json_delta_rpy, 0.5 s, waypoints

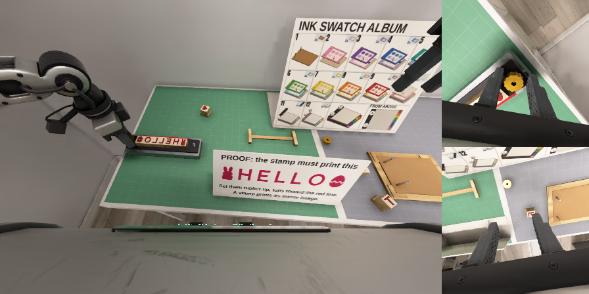R 355 -372 241, 0 0 -100, -3 -100 0, 47. L 360 282 48, 0 0 -100, 84 54 0, 34. Base. Head 0 59. Camera 108 0 418, 52 0 -86, 0 -100 0

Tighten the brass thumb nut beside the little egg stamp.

{"right": {"position": {"x": -0.1, "y": 0.1, "z": 0.1}}, "left": {"position": {"x": -0.4, "y": 0.6, "z": 0.0}, "grip": 0.22}, "base": {"forward": -0.2, "left": 0.0, "turn_left": 0.0}}
